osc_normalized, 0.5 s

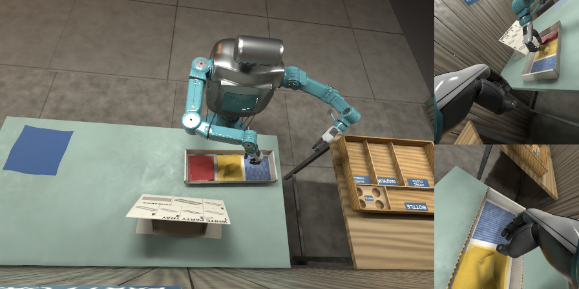R 487 47 899, -5 -25 -97, 34 91 -25, 20, tips 15 29 124, 21 64 125, 4 64 125. L 430 395 991, 20 -19 -96, -71 65 -28, 27, tips 15 -26 124, 21 -68 125, 4 -68 125. Base. Camera 960 -275 2076, -42 11 -90, 0 99 13

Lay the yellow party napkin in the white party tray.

[0.007, -0.077, 0.107, 0.246, -0.103, -0.393, 0.57, 0.000, 0.000, 0.000, 0.000, 0.000, 0.000, 0.000, 0.000, 0.000, 0.000, 0.000, 0.000, 0.000, 0.000, 0.000, 0.44, 0.000, 0.000, 0.000, 0.000, 0.000, 0.000, 0.000, 0.000, 0.000, 0.000, 0.000, 0.000]
